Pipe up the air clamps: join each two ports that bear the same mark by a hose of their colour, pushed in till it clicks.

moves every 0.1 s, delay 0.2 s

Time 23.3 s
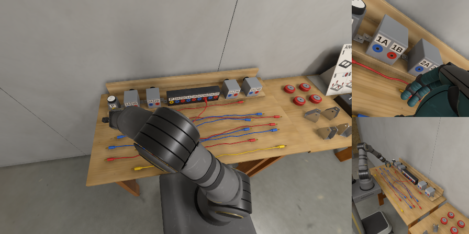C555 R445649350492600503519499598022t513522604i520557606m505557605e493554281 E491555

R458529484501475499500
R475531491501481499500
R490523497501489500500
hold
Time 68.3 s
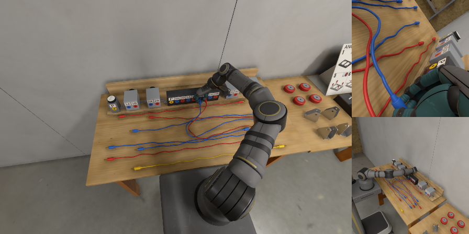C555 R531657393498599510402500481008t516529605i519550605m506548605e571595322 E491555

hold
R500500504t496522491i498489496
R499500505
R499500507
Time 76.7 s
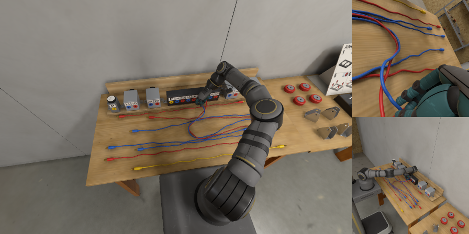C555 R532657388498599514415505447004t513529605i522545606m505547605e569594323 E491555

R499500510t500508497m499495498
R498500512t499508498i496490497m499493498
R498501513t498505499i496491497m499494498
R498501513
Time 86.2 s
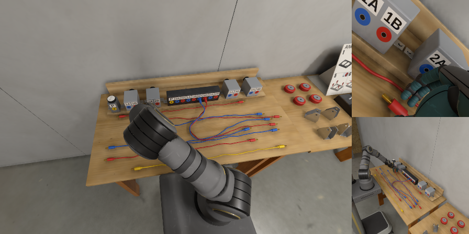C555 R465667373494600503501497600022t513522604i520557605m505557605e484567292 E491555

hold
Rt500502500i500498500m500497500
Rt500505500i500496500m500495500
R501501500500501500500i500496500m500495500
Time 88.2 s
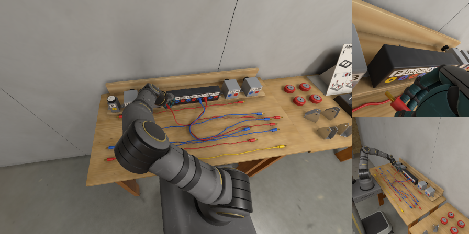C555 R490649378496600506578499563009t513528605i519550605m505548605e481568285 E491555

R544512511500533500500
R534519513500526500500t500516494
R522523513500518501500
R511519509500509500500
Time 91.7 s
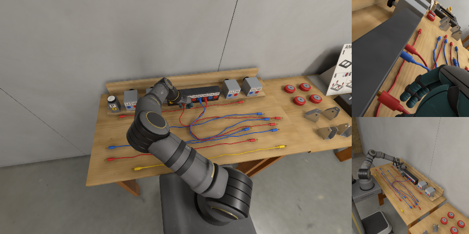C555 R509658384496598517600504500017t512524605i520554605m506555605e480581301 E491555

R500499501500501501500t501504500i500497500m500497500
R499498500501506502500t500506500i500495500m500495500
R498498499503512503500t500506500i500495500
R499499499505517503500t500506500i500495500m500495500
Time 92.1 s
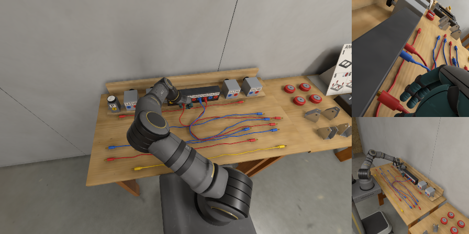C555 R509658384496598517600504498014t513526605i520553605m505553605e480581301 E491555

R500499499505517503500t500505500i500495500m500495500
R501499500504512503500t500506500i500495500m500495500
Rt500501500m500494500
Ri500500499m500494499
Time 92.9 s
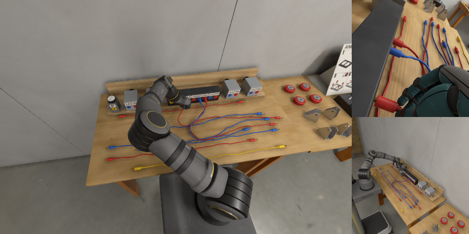C555 R508657383496597524597510478003t512530606i520546605m506545607e481582302 E491555

R501500505t505538479i496483492m498482489
R501500507
R499500510t504533483i495487494m497485491
R499500513t504527487i497489495m499487493
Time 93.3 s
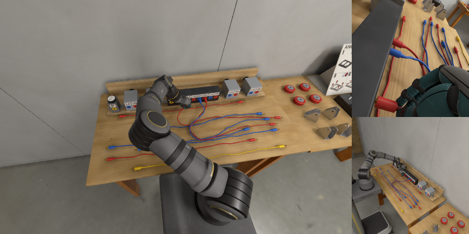C555 R509657384496597524597510477000t511533605i520544605m505545606e481582303 E491555

R498501515t504522491i499490496m499490495
R498501516t504517494i500493497m500492497
R498501515t504511496i500495498m502495498
R498501512t503510497i500496499
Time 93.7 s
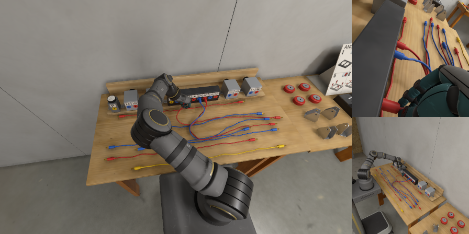C555 R508657387497597524597509476000t510533605i519544605m503545606e482584306 E491555

hold
hold
hold
R498502512
R498502513
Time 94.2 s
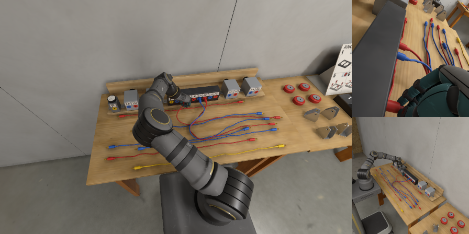C554 R508657388497597523597509476000t511533605i520546606m505546606e482584308 E491555

R498502514
Rt503511496i499493497m500493497
Rt503513496
hold
Rt504514495i497490496m500492497
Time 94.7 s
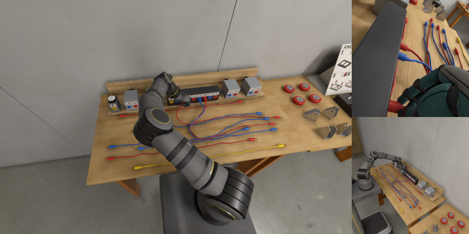C554 R508657389497597523597509476001t510534605i521548607m505546605e482585308 E491555

R499502511t504515494i497489496
R500501506501499500500t504511496i498491497m500494498
R502500499500500500500t503500498i499499498m501502499
R503500497t503490500i499506499m501509500
R505500498t502488500i499508499m501510500
R505498499t502488500m500509500
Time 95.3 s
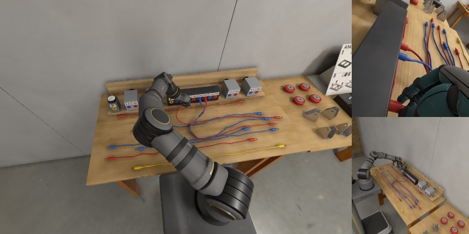C555 R508657387497597523597509476003t511533604i521549606m505548605e482584306 E491555

R503496498t502491500m500504500
R501490498t501496500m500501500
R500484497t500501500
R495478493499494500500
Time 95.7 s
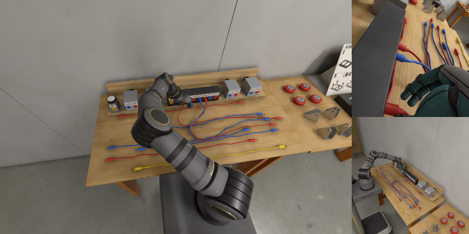C555 R509656386497597523597509476025t513520604i520557605m505558605e482582305 E491555

R487476488499486499500
R476479484498477499500
R468484480497472498500
R462490479497468498500
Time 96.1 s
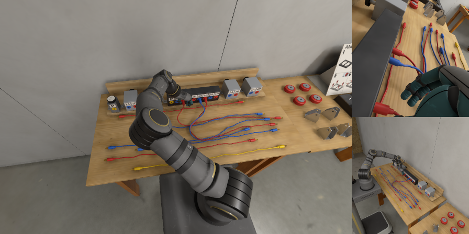C555 R507649383495597522599508485023t513521604i520557605m505557605e481576298 E491555

R459494479497467498500
R458496480498466498500e498485465
R458498480498466497500
R459499479498466497500
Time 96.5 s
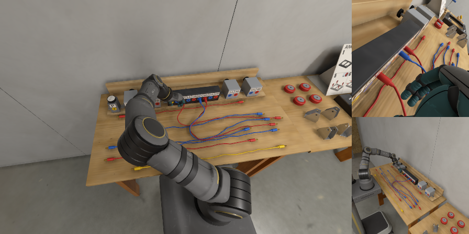C555 R493646376490598516597506523023t513522604i520557605m505557605e480569286 E491555

R458501479498467497500
R458502479499467497500
R458504480499467497500
R458505480500466497500
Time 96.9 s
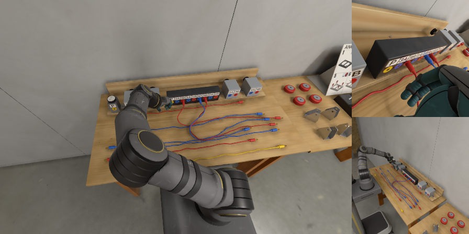C555 R478646368489599509580504559023t513522604i520557605m505557605e481565276 E491555

R459507480500466497500
R458508480500466497500
R459510480500467497500
R461515481501467497500
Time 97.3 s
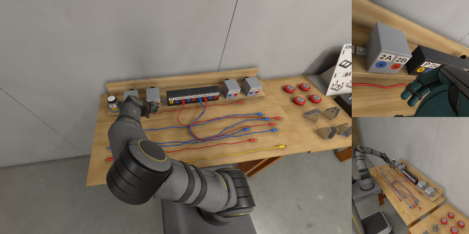C555 R464648361490599505550501586023t513522604i520557605m505557605e483562271 E491555

R464520482501467497500
R471527485501469498500
R480530490501473498500
R490525495501481499500
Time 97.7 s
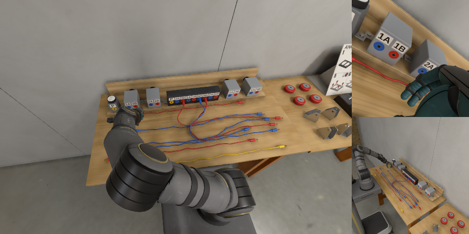C555 R450653354493600502513499599023t513522604i520557605m505557605e483562270 E491555

hold
R500504500
hold
R501500501
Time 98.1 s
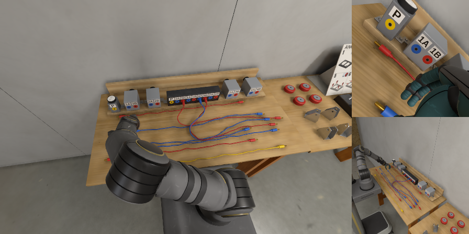C555 R446661352494600502491497600023t513522604i520557605m505557605e482564272 E491555

R501500501
R502503501500498501500
R503507501500496501500
R503512501500495500500
R502516501500495500500
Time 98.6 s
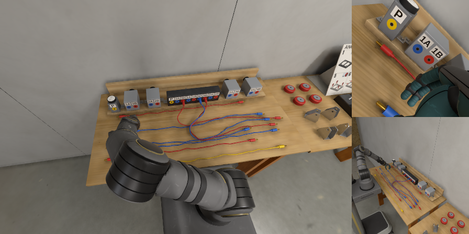C555 R446661352494600502491497600023t513522604i520557605m505557605e482564273 E491555

R502517501
R501515501
R501510501
hold
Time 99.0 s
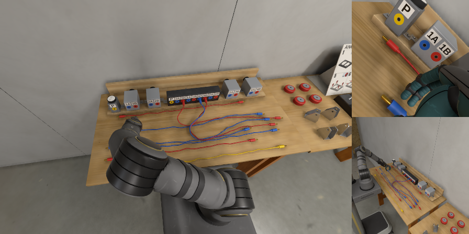C555 R446667352494600502485497599023t513522604i520557605m505557605e480567275 E491555

hold
Ri500499500m500499500
R501501500t500504500i500495500m500495500
hold
R501501500500501500500i500495500m500495500
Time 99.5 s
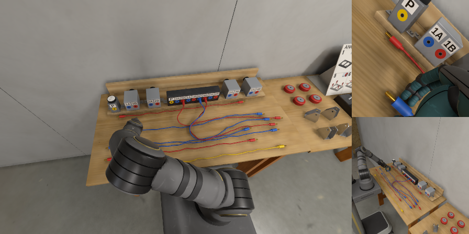C555 R446668352493600502485497599022t513521604i520556605m505557605e480567276 E491555

Rt500504500i500495500m500495500
R501499502500502500500t500505500i500495500m500495500
R502489502500505500500i500495500m500495500
R504476503500510500500t500501500i500494500m500495500
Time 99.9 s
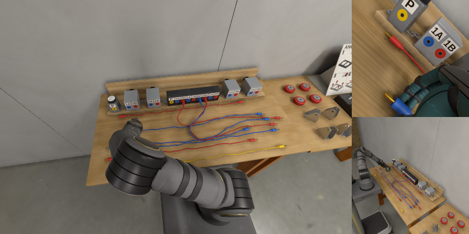C555 R446668352493600501486498599014t513523605i520550605m505550605e480567276 E491555

R510462505500519500500t500506499i499497499m500498499
R519456509500526500500t501513496i498496497m499496497
R528460514499532500500t502520494i498494497m499494496
R537468518499533500500t502518494i498493497
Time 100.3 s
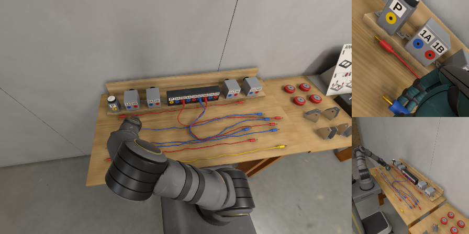C555 R448660353494600502500498600010t513524605i520547606m506548606e482564271 E491555

R544478522499534500500i498491497m500492496
R547486523500534500500
R549493524500534500500
R549496525500534500500
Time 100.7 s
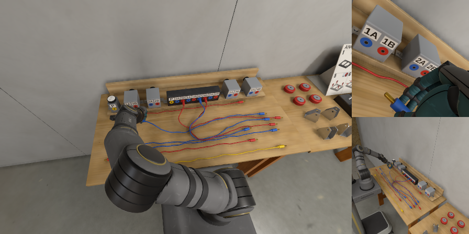C555 R461649359494600503539499592009t513527605i520548606m506548605e482564270 E491555

R550499525499533500500
R550500525499533500500
R550503525500533500500
R550505525500534500500
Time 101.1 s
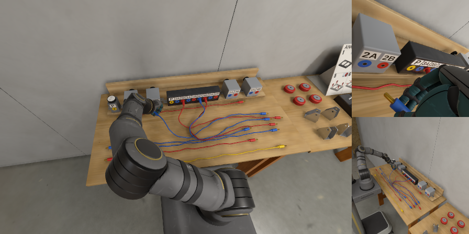C555 R478648368496600505572500569009t513526605i520548606m506548605e480568278 E491555

R548510525500534500500
R544515526500532500500
R533521524500525500500
R521523520500516500500
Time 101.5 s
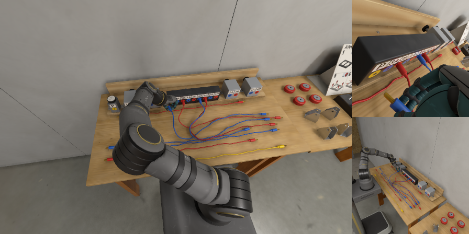C555 R494650376498600506594500535009t513526605i520548606m506548605e479575291 E491555

R510518512500508500500
hold
hold
hold
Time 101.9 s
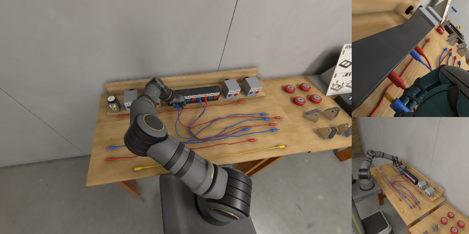C555 R501657382499600506599500516009t513526605i520548606m506548605e479582299 E491555

hold
hold
hold
R501499500500500501500
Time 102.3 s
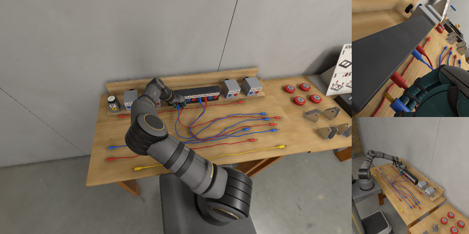C555 R501658382499600506599500516009t513526605i520548606m506548605e479582300 E491555

hold
R502500501t501520493i498489496m499491496
R502500503500498500500t502522491i498488495m499490495
R503500505
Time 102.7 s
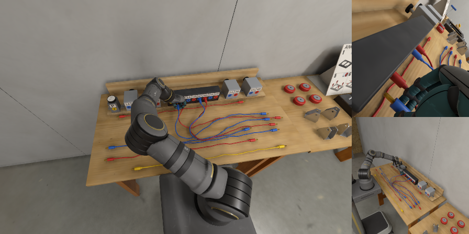C555 R501657382499600506599500516009t513526605i520548606m506548605e479582300 E491555

R502500507499498500500t502523491m498489495
R501500509
R500500509
R499500509
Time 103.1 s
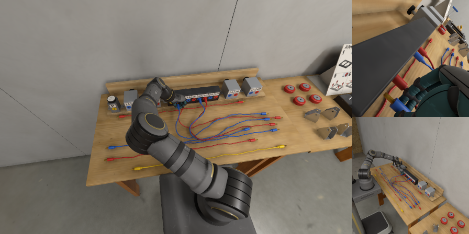C555 R502658384499600506598500517008t513526605i520547605m505547605e480582302 E491555

R499499510
R499499511
R500499510
hold
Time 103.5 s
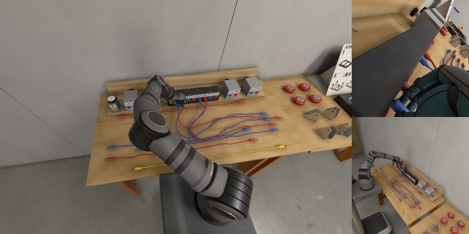C555 R501658387499600505598500518008t512526605i520547605m504547605e481584304 E491555

hold
hold
R500500503t504522492i498489496
R501500501t502511497i499495498m501495498
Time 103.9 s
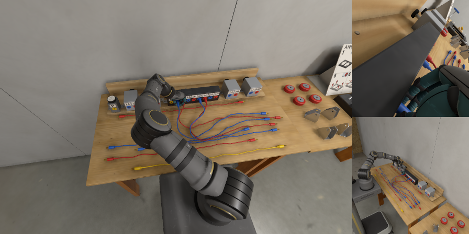C555 R501657389499600505598500518008t511526604i520547605m504547605e481585305 E491555

R501500498500501501500t500499500i500500499m500501500
R501501489502506502500i500501500
R501502480505511503500t499499500i500502500m499502500
R501501480507515503500t499499500i500502500m499502500
